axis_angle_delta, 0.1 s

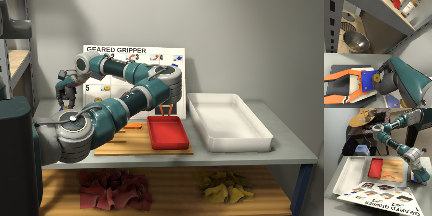R 563 -278 85, 0 -1 -100, 88 47 0, 11, tips 16 29 124, 15 65 125, 7 43 67, -10 40 59, -21 40 54. Base. Camera -683 12 656, 80 -45 -41, -46 -89 7

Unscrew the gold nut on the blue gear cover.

position: 0.0 -0.1 0.0; rotation: 0.00 0.00 1.00 23.5; gripper: 0.0; thumb: 0.1 1.5 -0.5; index: 0.3 -1.8 -0.6; middle: 0.0 0.0 -0.3; ring: 0.0 0.1 -0.2; little: 0.0 0.1 -0.2
base: 0.0 0.0 0.0
